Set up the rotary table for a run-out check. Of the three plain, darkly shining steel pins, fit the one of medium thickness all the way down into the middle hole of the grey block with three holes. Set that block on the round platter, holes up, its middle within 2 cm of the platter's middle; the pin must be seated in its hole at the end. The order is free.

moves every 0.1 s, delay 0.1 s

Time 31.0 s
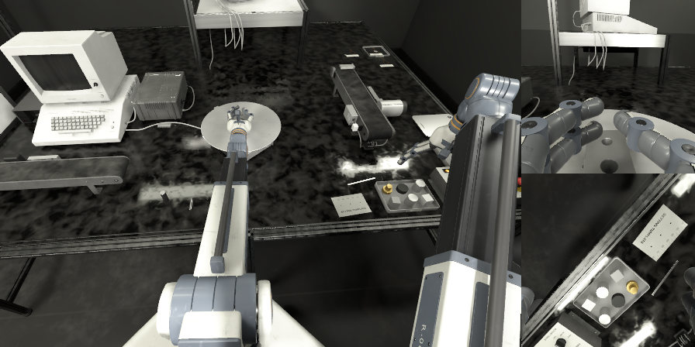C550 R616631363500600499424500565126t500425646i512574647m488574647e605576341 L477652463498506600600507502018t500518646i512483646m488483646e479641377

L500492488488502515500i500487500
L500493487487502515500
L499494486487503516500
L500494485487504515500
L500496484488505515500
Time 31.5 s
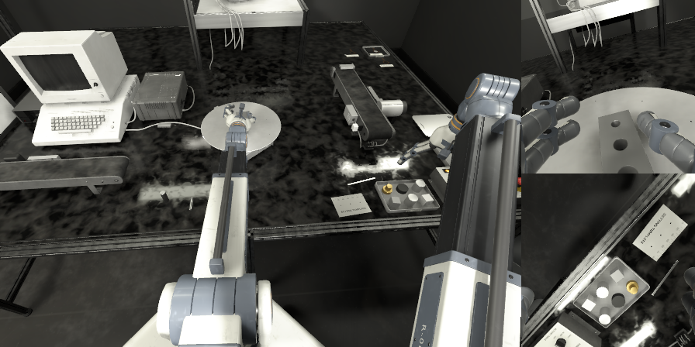C550 R616631363500600499424500565126t500425646i512574647m488574647e605576341 L477650457497527596594533494050t500534646i512467647m488468646e479629373

L500497483488506515500
L500498482487506514500
L500499482487506514500
L500499481487507514500
L500499480488508514500
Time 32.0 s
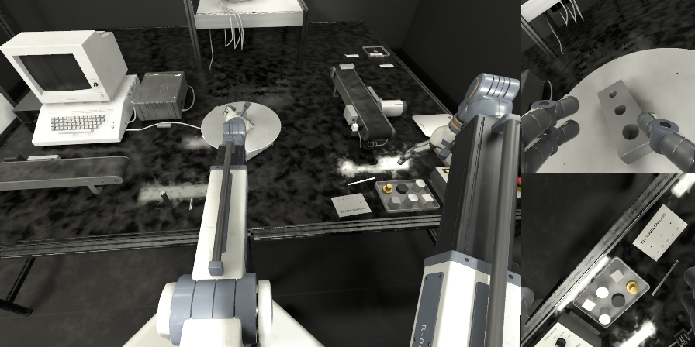C550 R616631363500600499424500565126t500425646i512574647m488574647e605576341 L477651449498545589583550477050t500534646i512467647m488467646e479621369

L499500478487508513500
L499500477487508513500
L499500475487509512500
L499501474488510512500
L499502473487511511500
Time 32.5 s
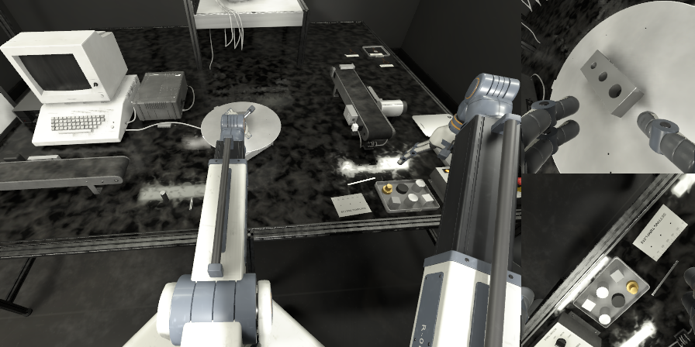C550 R616631363500600499424500565126t500425646i512574647m488574647e605576341 L477652437497564577563560452050t500534646i512467647m488467646e479612364

L500502472487511511500
L500502472487511510500
L499504472488512510500
L499506472487512510500
L500510472487512509500
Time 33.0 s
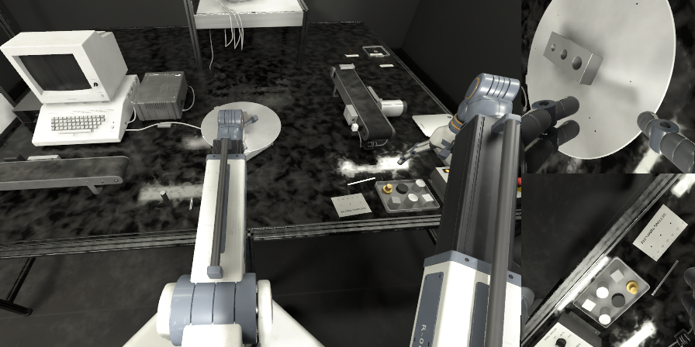C550 R616631363500600499424500565126t500425646i512574647m488574647e605576341 L477655423498579561540557428050t500534646i512467647m488467646e478608360

L500513470487513508500
L498515468487513508500
L498516466487514507500
L499517467487514506500
L500518469487514506500
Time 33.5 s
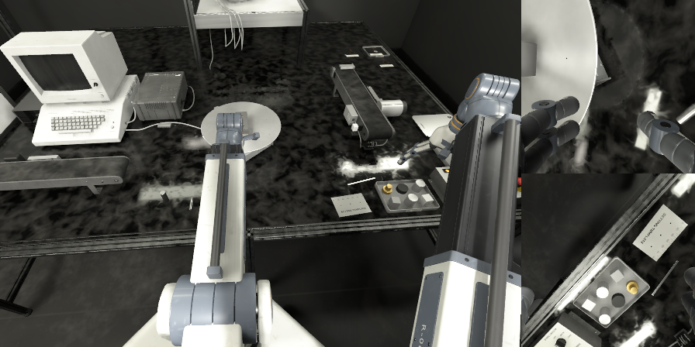C550 R616631363500600499424500565126t500425646i512574647m488574647e605576341 L476663407498590543514543411050t500534646i512467647m488467646e478609355

L500519472487514506500
L499518476488515505500
L499518481487515504500
L499519485487515503500
L500521488487515502500
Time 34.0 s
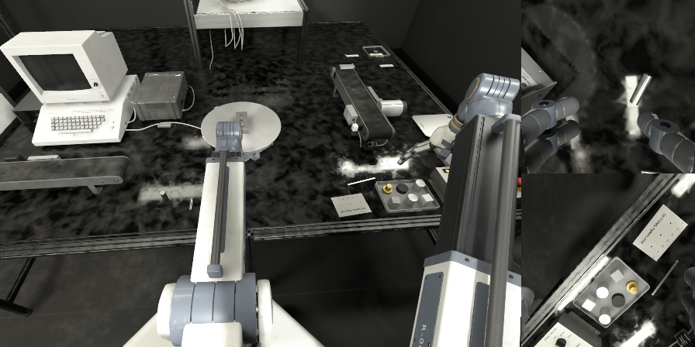C550 R616631363500600499424500565126t500425646i512574647m488574647e605576341 L476672395499597525490525404050t500534646i512467647m488467646e478613355

L500522490488515502500
L500522492488515501500
L500519495489513501500
L500515497492511500500
L500508498495506500500
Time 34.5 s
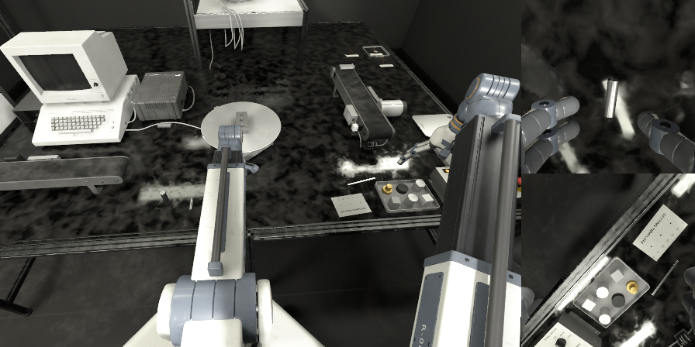C550 R616631363500600499424500565126t500425646i512574647m488574647e605576341 L476683390500600504465504406050t500534646i512467647m488467646e477620363

hold
hold
hold
L500504500t500495500i500505500m500505500
L500512500
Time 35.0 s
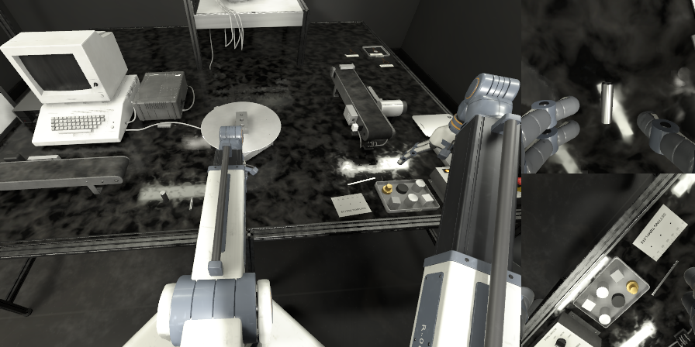C550 R616631363500600499424500565126t500425646i512574647m488574647e605576341 L476686390500600500460500408049t500534646i512468647m488468646e477622365

L499520500t500495500i500505500
L499525499501499500500t500495500i500505500m500505500
L499524499t500492498i500505499m500505499
L500521499t500497500i500503500m500503500
L500516499t500493498i500505499m500505499
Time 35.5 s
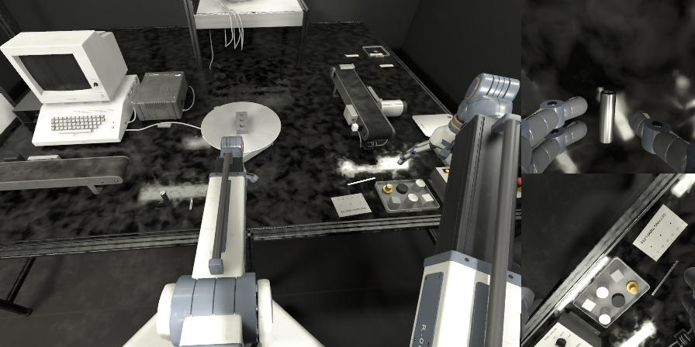C550 R616631363500600499424500565126t500425646i512574647m488574647e605576341 L476697390500600500461500408033t500525645i512475646m488475646e477631365

L500512499t500502501i500500501m500500501
L500506499
Lt500503501
Li500499500m500499500
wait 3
Lt500501500
L500499500
hold
hold
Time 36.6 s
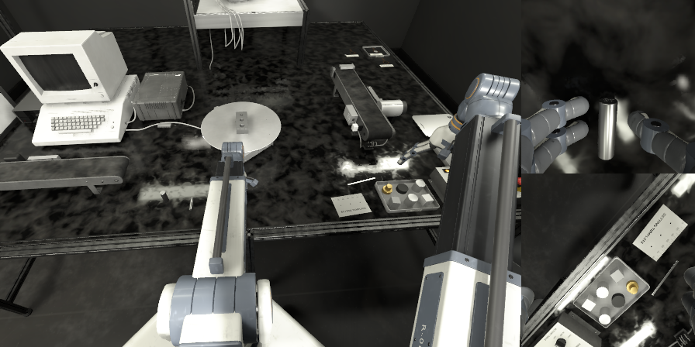C550 R616631363500600499424500565126t500425646i512574647m488574647e605576341 L476701390500600500461500408034t500526646i512475647m488475647e477634366

hold
Lt500491500i500508500m500508500
Lt500488500i500512500m500512500
Lt500488500i500512500m500512500
Lt500494498i500505499m500505499
Lt500482492i500514495m500514495
Lt500473485i500521490m500521490
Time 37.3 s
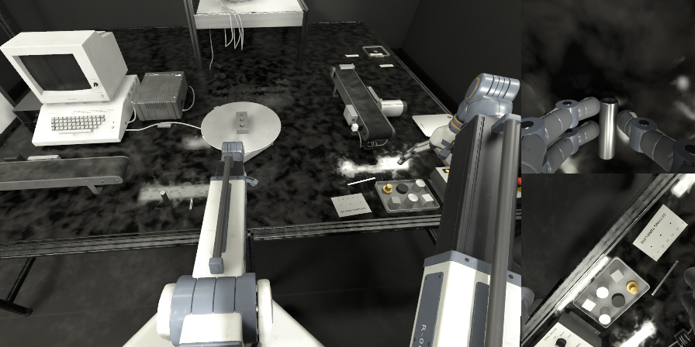C550 R616631363500600499424500565126t500425646i512574647m488574647e605576341 L476701390500600500461500408013t500516645i512485647m488485647e477634366

Lt500472485i500522490m500522490
L500498499i500522489m500522489
L500493499
L500487499t500475486i500522490
L500478499i500521490m500521490
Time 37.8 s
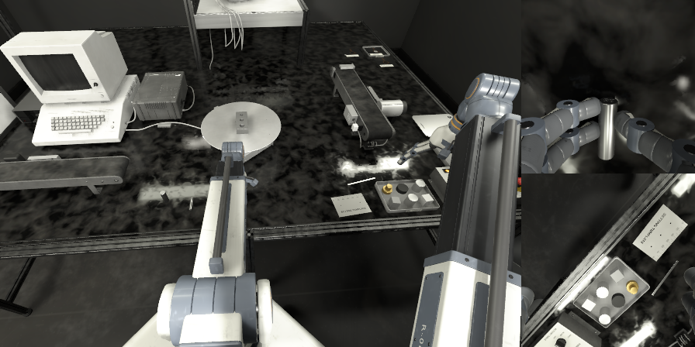C550 R616631363500600499424500565126t500425646i512574647m488574647e605576341 L476701390500600500461500408009t500513644i512487646m488487646e477634365

L500472499500499500500
L500471500503496500500
L500473501506493500500
L500470503509489500500
L500466505511486499500
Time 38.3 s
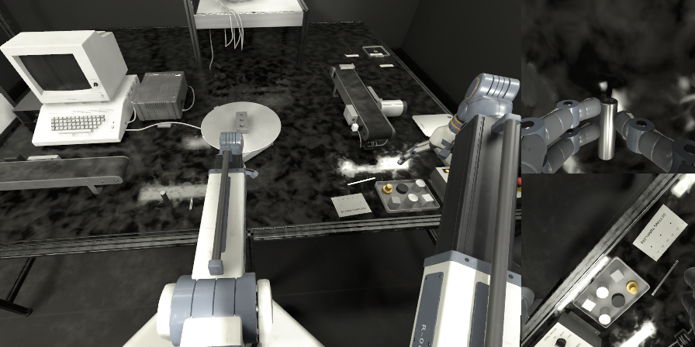C550 R616631363500600499424500565126t500425646i512574647m488574647e605576341 L476688390500600506467505406009t500513644i512487646m488487646e477622362

L500465508512484498500
L500467510512484498500
L501470513513485497500
L501472516513485497500
L500474520513485496500
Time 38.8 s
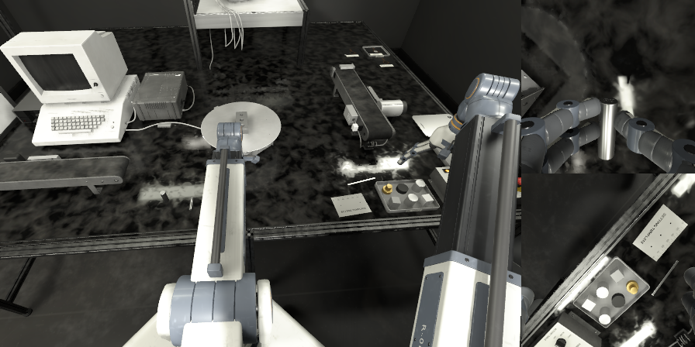C550 R616631363500600499424500565126t500425646i512574647m488574647e605576341 L476673396499597524491524403009t500513644i512487646m488487646e478613356

L500475525513486495500
L501477529513486494500
L501478531513486494500
L501480532513486494500
L500481532513487493500
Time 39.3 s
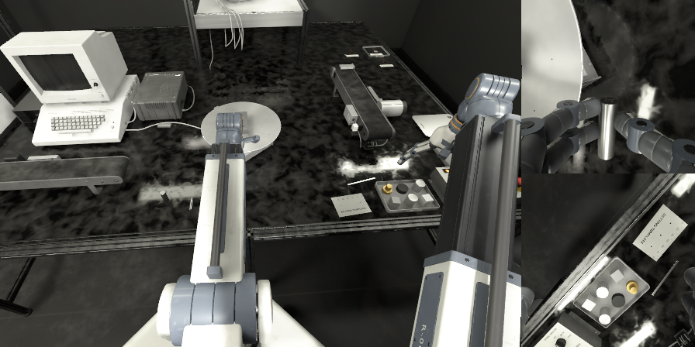C550 R616631363500600499424500565126t500425646i512574647m488574647e605576341 L477660411498589546520545413009t500513644i512487646m488487646e478607359

L500483530513487492500
L500485527513487491500
L500489526513488491500t500476487
L500492526513488490500
L500494526513489490500
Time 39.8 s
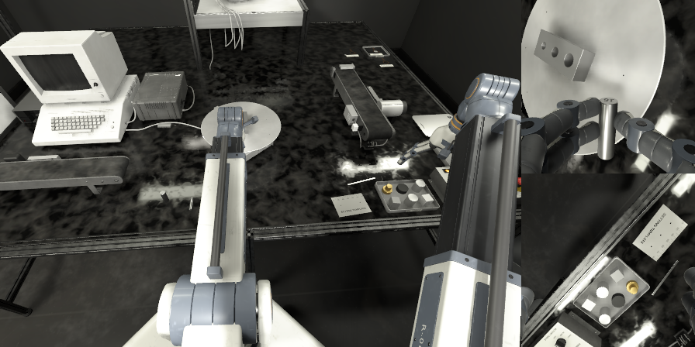C550 R616631363500600499424500565126t500425646i512574647m488574647e605576341 L477654427498577564545557432009t500513644i512487646m488487646e478608363

L501495525513489489500
L501495525513489489500
L501496524513490489500
L500497523513491488500
L501497522513491487500
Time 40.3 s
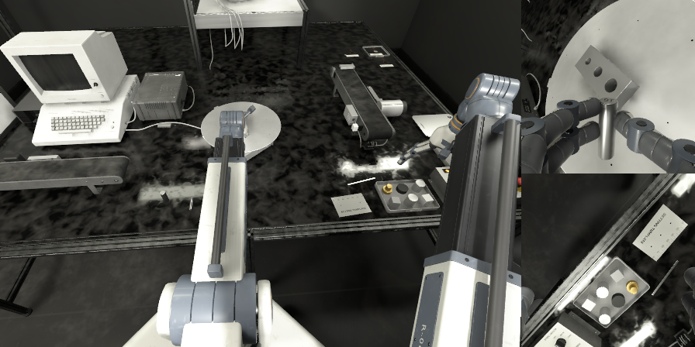C550 R616631363500600499424500565126t500425646i512574647m488574647e605576341 L477652441498562578567559455009t500513644i512487646m488487646e478614368

L500497521513491487500
L501497520513492487500
L500498519513493487500
L500498518513493486500
L500499517513494486500
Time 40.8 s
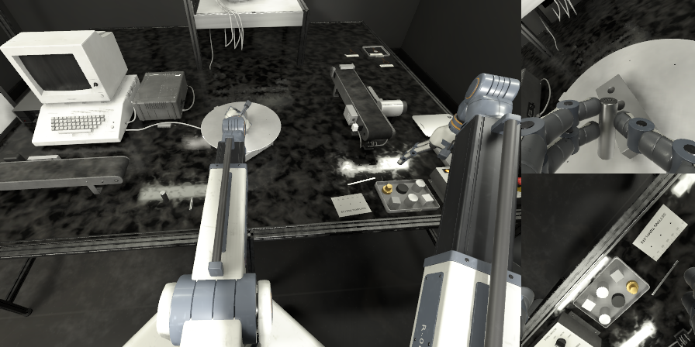C550 R616631363500600499424500565126t500425646i512574647m488574647e605576341 L477651452498544590585549479009t500513644i512487646m488487646e478623372

L501499516513494486500
L500500514513495485500
L501501513513496485500
L499502511513496485500
L500503509513496485500
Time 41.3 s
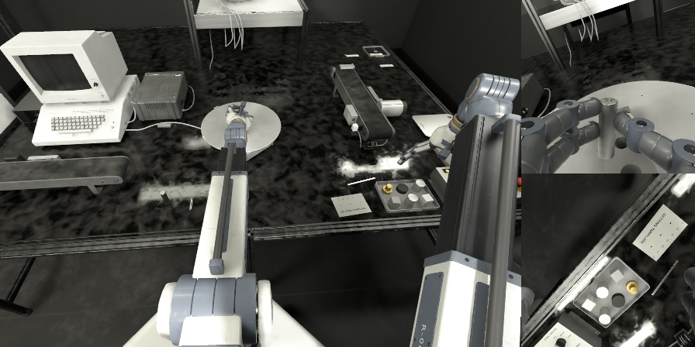C550 R616631363500600499424500565126t500425646i512574647m488574647e605576341 L477651460498523597596528495009t500513644i512487646m488487646e479634376

L500504506513498485500
L501505505513499485500
L500506503511499487500
L500504502508499489500
L500501500505500494500
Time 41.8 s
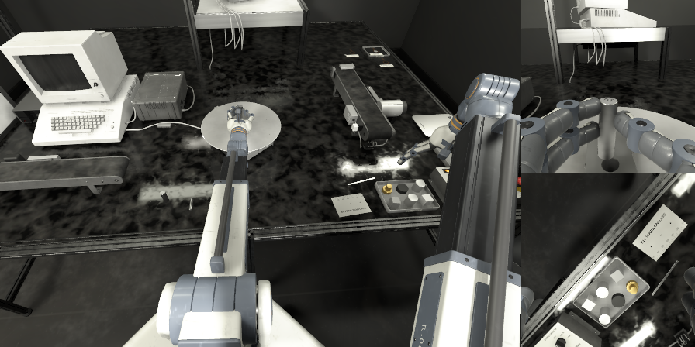C550 R616631363500600499424500565126t500425646i512574647m488574647e605576341 L477654464497503600600504503009t500513644i512487646m488487646e479645379

hold
hold
hold
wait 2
L500497499
hold
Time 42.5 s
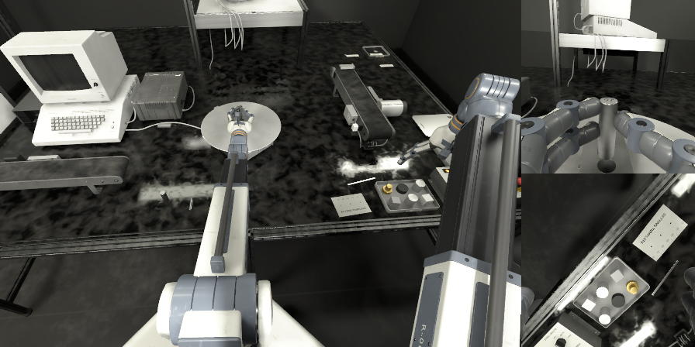C550 R616631363500600499424500565126t500425646i512574647m488574647e605576341 L477654464498500600600500502009t500513644i512487646m488487646e479647379

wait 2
L500499498
L500501497499500500500
L501503497498500500500
L501504498498500500500
L500504498
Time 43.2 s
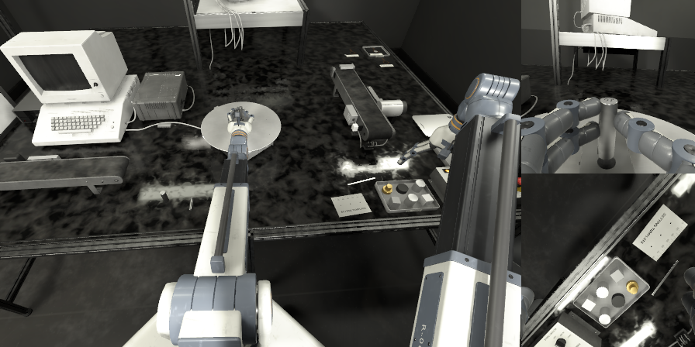C550 R616631363500600499424500565126t500425646i512574647m488574647e605576341 L477655463498502600600500502009t500513644i512487646m488487646e479647378

L499504498
L499504498
L500504499
L500505499
L500505499
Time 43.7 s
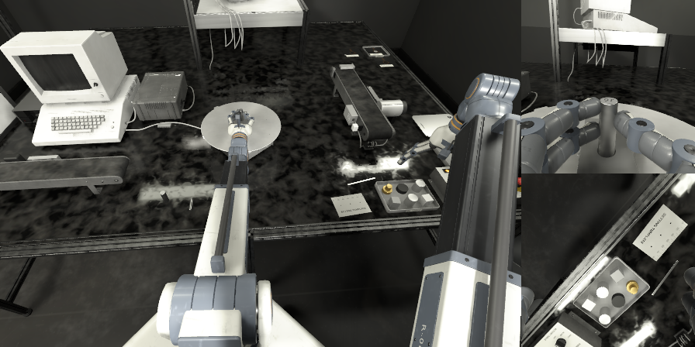C550 R616631363500600499424500565126t500425646i512574647m488574647e605576341 L477658463498503600600500502009t500513644i512487646m488487646e479649378

L500504499
L500503499
hold
hold
hold
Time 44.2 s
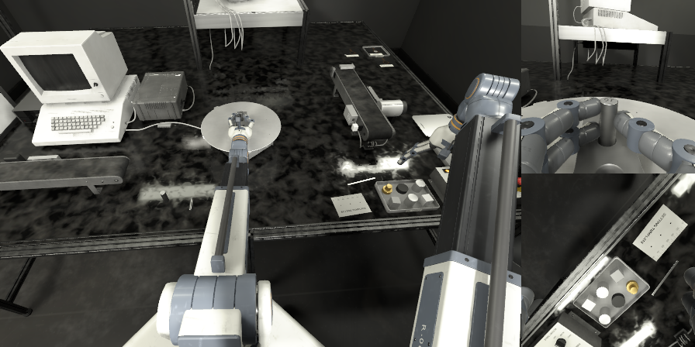C550 R616631363500600499424500565126t500425646i512574647m488574647e605576341 L477660463498503600600500502009t500513644i512487646m488487646e479651378

Lt500487494i500512495m500512495
Lt500499500i500501500m500501500
Lt500501500i500499500m500499500
Lt500502500i500497500m500497500
Lt500503500i500496500m500496500
Lt500507500i500493500m500493500
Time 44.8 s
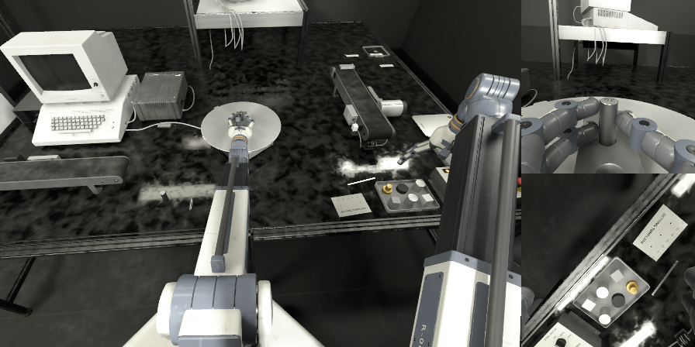C550 R616631363500600499424500565126t500425646i512574647m488574647e605576341 L477660463498503600600500502015t500516645i512484646m488484646e479651378

Lt500517500i500485500m500485500
Lt500516500i500485500m500485500
hold
Lt500505500
hold
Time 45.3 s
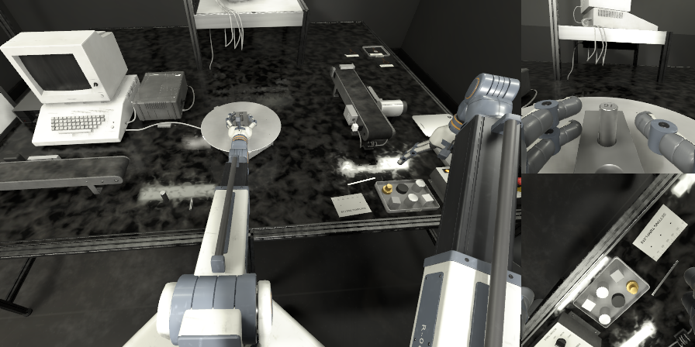C550 R616631363500600499424500565126t500425646i512574647m488574647e605576341 L477660463498503600600500502049t500533645i512468646m488468646e479651378

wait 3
L500495498
L500488494
L500478489
L500467484
L500460480
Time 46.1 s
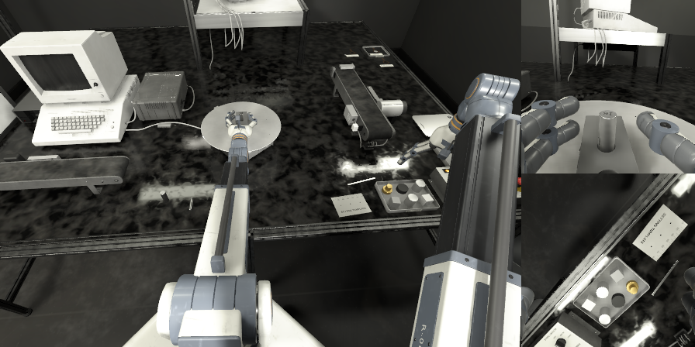C550 R616631363500600499424500565126t500425646i512574647m488574647e605576341 L477655461498503600600500502049t500534645i512467646m488467646e479644375

L500456479
L500461482
L500470487
L500482491
L500491495
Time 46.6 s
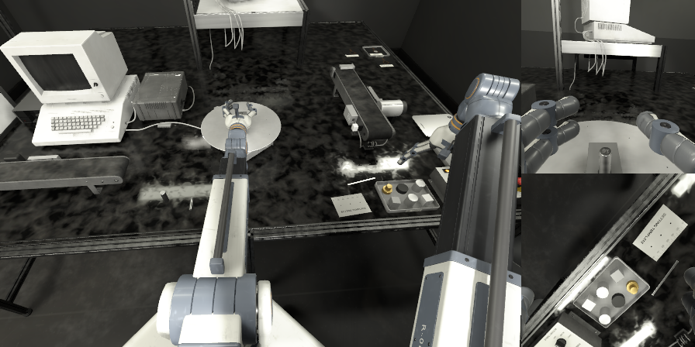C550 R616631363500600499424500565126t500425646i512574647m488574647e605576341 L478638453498503600600500502049t500534645i512467646m488467646e479632367

hold
hold
hold
hold
hold
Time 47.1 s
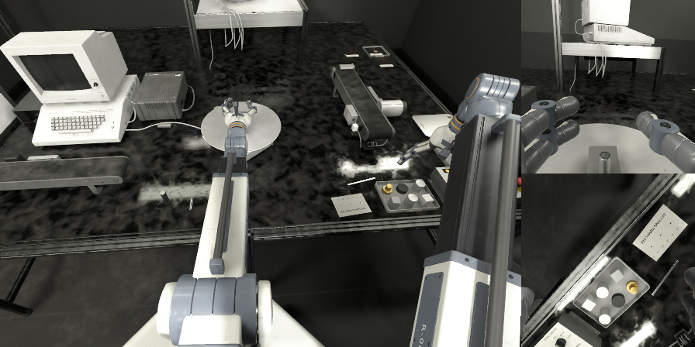C550 R616631363500600499424500565126t500425646i512574647m488574647e605576341 L478637452498503600600500502049t500534645i512467646m488467646e479631366

hold
hold
hold
hold
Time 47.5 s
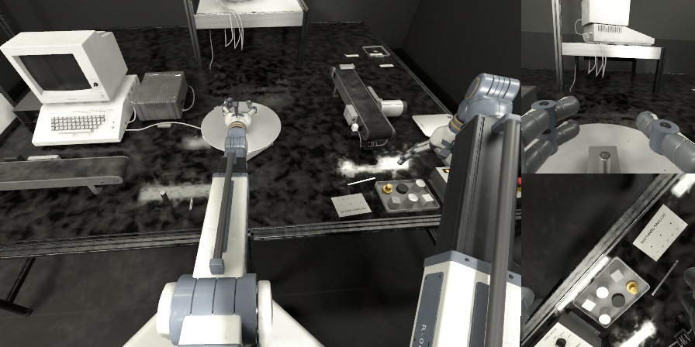C550 R616631363500600499424500565126t500425646i512574647m488574647e605576341 L478637452498503600600500502049t500534645i512467646m488467646e479631366

L500498499
done
